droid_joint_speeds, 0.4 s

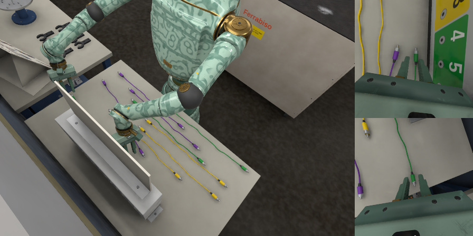R joints 48 37 -44 69 96 -85 -43, 565 -264 67, 20 39 -90, 98 -15 15, 25. L joints 85 13 -119 66 95 -85 170, 561 185 49, 22 39 -90, 97 -18 15, 24. Torso joints 424. Base. Camera 721 507 982, -41 -28 -87, -68 73 9

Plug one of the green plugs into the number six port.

[0.02, 0.03, 0.00, 0.06, 0.01, -0.04, 0.06, 0.78, 0.00, 0.00, 0.00, 0.00, 0.00, 0.00, 0.00, 0.78, 0.000, 0.000, 0.000, 0.000]
